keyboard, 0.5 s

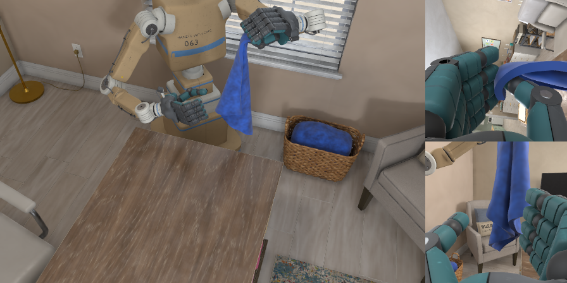R -50 1158 1312, 95 -32 -6, -6 -1 -100, 87, tips 0 -58 180, 43 54 183, 14 54 183, -14 54 183, -43 54 183. L 139 790 1252, -92 -4 -39, -10 99 13, 0, tips 0 18 181, 43 -6 184, 14 -6 184, -14 -6 184, -43 -6 184. Camera 2145, 0 73 68, 100 0 0

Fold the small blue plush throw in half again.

R> x1 L> d10 f3 s5 k18 q8 l16
